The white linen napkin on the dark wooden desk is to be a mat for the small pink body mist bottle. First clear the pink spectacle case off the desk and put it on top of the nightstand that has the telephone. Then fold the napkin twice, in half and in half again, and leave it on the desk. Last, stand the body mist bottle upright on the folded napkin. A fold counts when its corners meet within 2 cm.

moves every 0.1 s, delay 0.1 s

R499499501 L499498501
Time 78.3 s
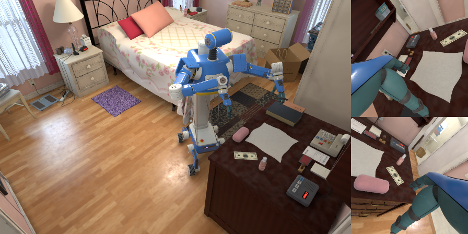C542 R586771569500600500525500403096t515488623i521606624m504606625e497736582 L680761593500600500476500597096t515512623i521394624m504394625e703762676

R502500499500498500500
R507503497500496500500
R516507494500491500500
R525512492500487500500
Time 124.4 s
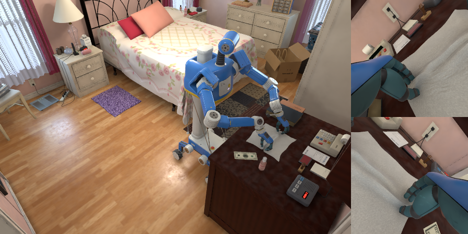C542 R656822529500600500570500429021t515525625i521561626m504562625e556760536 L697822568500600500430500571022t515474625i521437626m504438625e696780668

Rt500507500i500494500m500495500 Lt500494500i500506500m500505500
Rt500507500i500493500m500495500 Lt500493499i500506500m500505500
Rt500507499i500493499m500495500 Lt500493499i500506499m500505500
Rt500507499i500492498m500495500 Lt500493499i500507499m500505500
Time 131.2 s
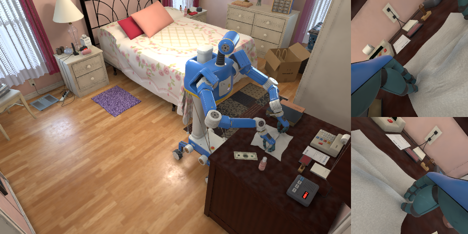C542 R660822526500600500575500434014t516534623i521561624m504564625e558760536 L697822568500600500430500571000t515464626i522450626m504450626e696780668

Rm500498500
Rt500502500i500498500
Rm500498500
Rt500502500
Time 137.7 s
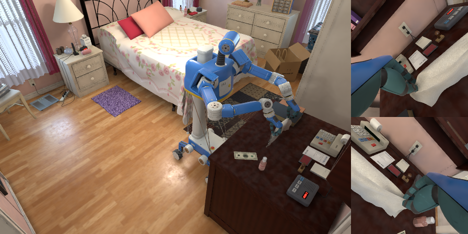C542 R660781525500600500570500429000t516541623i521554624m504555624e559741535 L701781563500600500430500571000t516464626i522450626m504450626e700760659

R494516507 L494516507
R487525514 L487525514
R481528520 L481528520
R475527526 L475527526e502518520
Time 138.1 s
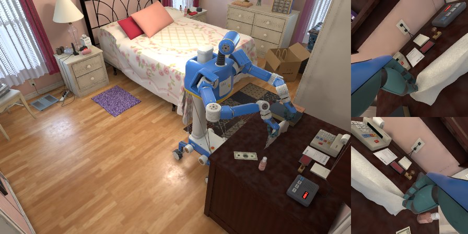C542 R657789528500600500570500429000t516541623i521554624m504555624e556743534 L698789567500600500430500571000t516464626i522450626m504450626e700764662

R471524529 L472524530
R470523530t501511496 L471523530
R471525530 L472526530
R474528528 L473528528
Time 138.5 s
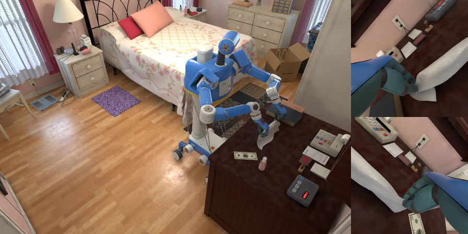C542 R645800540501600500570500428000t516541623i521554624m504555624e547747534 L687800578500600500430501571000t516464626i522450626m504450626e700772671

R476531526m500497499 L475531526
R477533523 L477533523
R479532521 L480532521
R484527517 L484527517
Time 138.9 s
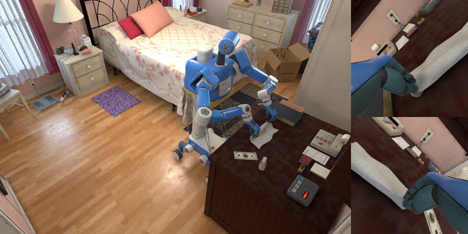C542 R636813550500600500570500428000t516541623i521554624m504554624e541753535 L677813588500600500430500571000t516464626i522450626m504450626e698781678

R490518512 L490519511e498507509
R495509506 L495509506e500502504
R498503502
Rt501512496
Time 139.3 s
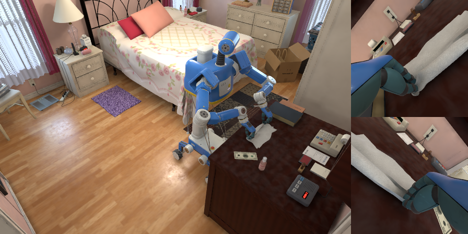C542 R632820554500600500570500429000t516541623i521554624m504554624e539757536 L673820592500600500430500571000t516464626i522450626m504450626e697785682

hold
Ri499491497
Rm501497499
hold
R500498500
Rt501513495m500496498
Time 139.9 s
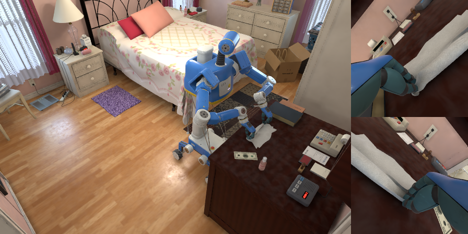C542 R632820554500600500570500429000t515541623i521554625m504554625e539758536 L673820592500600500430500571000t516464626i522450626m504450626e697785682

hold
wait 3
R494497506 L494498506
R489497512 L488497512
R484497517 L484497517
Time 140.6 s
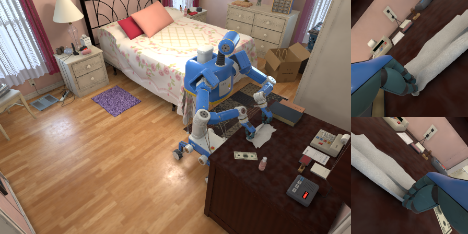C542 R631820554500600500570500429000t515541623i521554625m504554624e538757536 L672820593500600500430500571000t516464626i522450626m504450626e697785682

R482498519 L483498519
R483499517 L484500518
R487501514 L487501514
R492501508 L492501508
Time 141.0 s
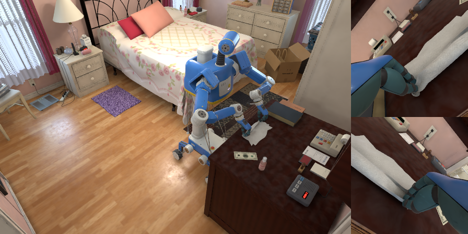C542 R625819561500600500570500429000t515541623i521554625m504554624e535758537 L666820600500600500430500571000t516464626i522450626m504450626e696787685

hold
hold
R500499501 L500499501
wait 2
R501491499499500500500 L501491500498500498500
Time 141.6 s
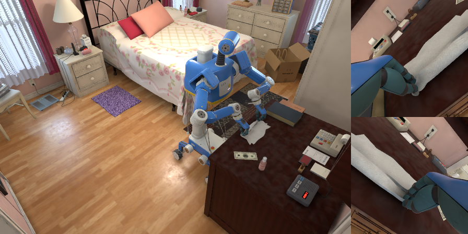C542 R623820563500600500570500428000t515541623i521554625m504554624e534758537 L664820602500600500430500571000t516464626i522450626m504450626e695788686

R503481497499500499500 L503482498496500496500
R506469494498500498500 L506470495494501494500e507487493
R509462492498500498500 L508462493493501493500e509483491
R512458490497500498500 L511458490491500492500e509481491
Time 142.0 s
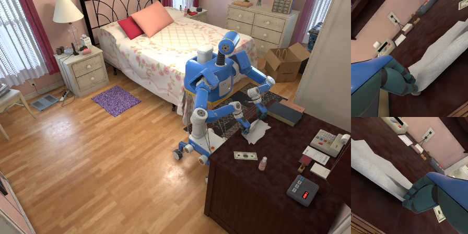C542 R624816562501600499570499428000t515541623i521554625m504554624e534754537 L665816601504600496430505571000t516464626i522450626m504450626e697786684

R514458487497500498500 L513458488491500491500
R516460484497500498500 L515460485491500491500
R518462482498500497500 L517463483491500491500
R521466479498500497500 L520467480491500491500
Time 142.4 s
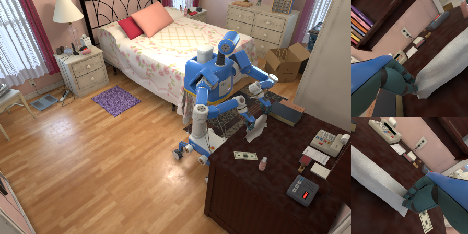C542 R630797556504600495570494429000t515541623i521554625m504554624e536746535 L671797595517597483432524570000t516464626i522450626m504450626e700778680

R524471476498500497500 L523471477491500491500
R528478473497500498500 L527479474493500493500e504487496
R530486471 L529487471494500495500e503489496
R531492469498500499500 L531492470494500495500e501493495
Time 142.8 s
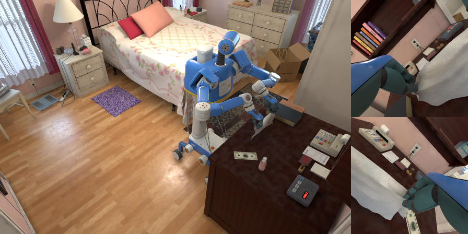C542 R640786545508599492570489429000t515541623i521554625m504554624e541742535 L681786584527592472436539566000t516464626i522450626m504450626e702773678

R531495468498500498500 L531496469495500495500e500497494
R530496470 L530497470495500495500e499498492
R528496472499500498500 L528497472495500496500e499498492
R522496478 L522497479496500497500
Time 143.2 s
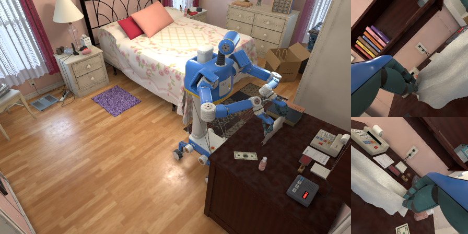C542 R653784532509599491569487429000t515541623i521554625m504554624e549743534 L694784571534588466438548563000t516464626i522450626m504450626e702770675

R515497485499500499500 L514497486497500498500
R507498493 L506498493
R502498499499500499500
R499498501
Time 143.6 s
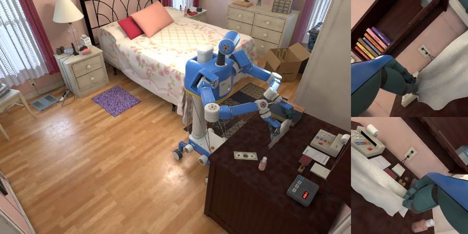C542 R660783525510599490569486429000t515541623i521554625m504554624e554743534 L701783564536586463440552561000t516464626i522450626m504450626e702770673

hold
hold
hold
hold
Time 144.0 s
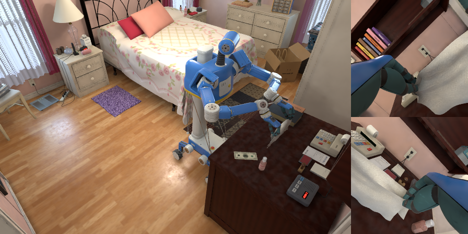C542 R660783525511599490569485429000t515541623i521554625m504554624e554744534 L701783564536585463440552561000t516464626i522450626m504450626e702770673

hold
hold
L500498501
hold
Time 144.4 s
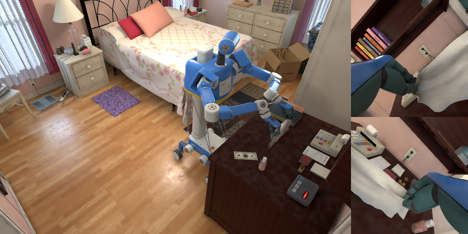C542 R660783525511599489569485429000t515541623i521554625m504554624e554744534 L701783564536585463440552561000t516464626i522450626m504450626e702770673

hold
hold
hold
hold
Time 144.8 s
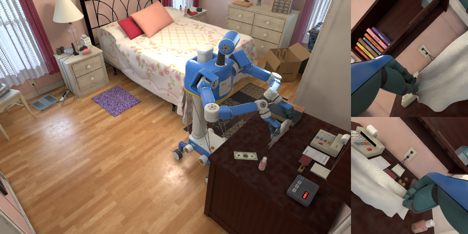C542 R660783525511599489569485429000t515541623i521554625m504554624e554744534 L701783564536585463440552561000t516464626i522450626m504450626e702770673

hold
hold
hold
hold
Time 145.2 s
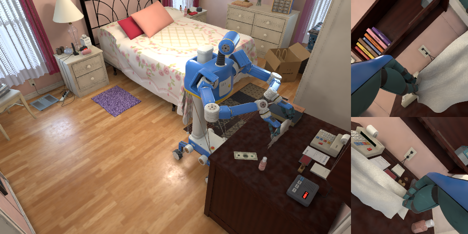C542 R660783525511599489569485429000t515541623i521554625m504554624e554744534 L701783564536585463440552561000t516464626i522450626m504450626e702770673

hold
hold
hold
hold
